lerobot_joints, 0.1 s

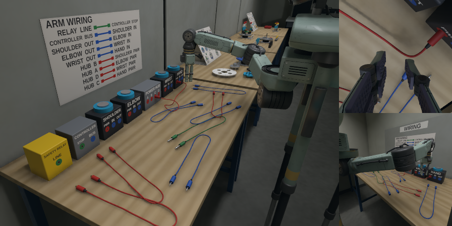R joints 71 101 -79 81 99 -102 -28, 725 -286 95, 1 0 -100, 64 -77 1, 30. Torso joints 618. Base. Camera 203 954 547, 41 -79 -46, -89 -46 0
{"j1.pos": 71.3, "j2.pos": 100.8, "j3.pos": -79.4, "j4.pos": 81.1, "j5.pos": 99.0, "j6.pos": -101.6, "j7.pos": -28.3, "grip.pos": 25, "t1.pos": 618.3, "forward.pos": 0.0, "left.pos": 0.0, "turn_left.pos": 0.0}

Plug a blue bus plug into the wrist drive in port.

{"j1.pos": 73.0, "j2.pos": 100.7, "j3.pos": -78.8, "j4.pos": 85.6, "j5.pos": 100.1, "j6.pos": -101.5, "j7.pos": -46.9, "grip.pos": 25, "t1.pos": 618.2, "forward.pos": 0.0, "left.pos": 0.0, "turn_left.pos": 0.0}
